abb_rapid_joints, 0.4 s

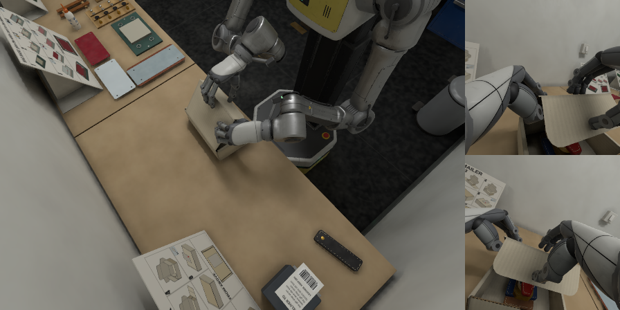R joints 31 9 -59 125 -25 -106 72, 528 17 983, 40 13 -91, 91 -19 37, 55, tips 12 12 134, 25 83 136, 6 83 136, -11 83 131. L joints 6 12 -13 127 39 -55 31, 577 77 956, 20 -79 -57, -92 4 -38, 3, tips 16 -32 133, 24 -49 134, 7 -53 134, -11 -59 129. Torso joints 740. Base. Camera 775 445 1654, -21 -34 -91, -78 62 -5
T_ROB_R: MoveAbsJ [31.4,9.4,-59.0,125.1,-25.3,-106.4,72.0], vmax, fine, tool0;
T_ROB_R: g_MoveTo 54.7;
T_ROB_R: Set_thumb [12.2,12.0,134.5];
T_ROB_R: Set_index [24.8,82.6,135.6];
T_ROB_R: Set_middle [6.2,83.1,135.6];
T_ROB_R: Set_ring [-11.2,83.3,131.0];
T_ROB_L: MoveAbsJ [6.4,12.3,-13.0,126.6,38.9,-54.6,30.9], vmax, fine, tool0;
T_ROB_L: g_MoveTo 2.9;
T_ROB_L: Set_thumb [15.6,-31.9,133.2];
T_ROB_L: Set_index [24.2,-49.4,134.0];
T_ROB_L: Set_middle [7.4,-52.7,134.2];
T_ROB_L: Set_ring [-11.2,-58.6,129.4];
Set_torso [739.9];
Set_base [0.0,0.0,0.0];

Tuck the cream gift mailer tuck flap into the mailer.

T_ROB_R: MoveAbsJ [31.1,9.8,-59.0,124.8,-25.4,-105.6,72.3], vmax, fine, tool0;
T_ROB_R: g_MoveTo 50.1;
T_ROB_R: Set_thumb [13.3,17.0,134.1];
T_ROB_R: Set_index [24.8,82.8,135.6];
T_ROB_R: Set_ring [-11.2,83.7,130.9];
T_ROB_L: MoveAbsJ [6.4,12.4,-12.9,126.7,39.1,-54.8,31.1], vmax, fine, tool0;
T_ROB_L: g_MoveTo 0.0;
T_ROB_L: Set_thumb [5.5,-60.5,121.3];
T_ROB_L: Set_index [21.8,-41.8,131.1];
T_ROB_L: Set_middle [4.7,-37.9,125.0];
T_ROB_L: Set_ring [-11.3,-58.8,129.7];
